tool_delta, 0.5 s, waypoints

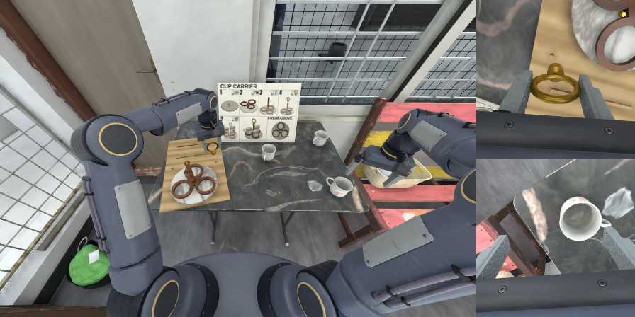R 454 461 322, 0 100 0, -91 0 41, 110. L -113 491 504, 0 100 0, -93 0 -36, 53. Base. Head 0 48. Camera 897, 0 75 67, 100 0 0

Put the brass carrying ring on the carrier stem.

R500500500 L524535419500500447490 B500500500 E501500
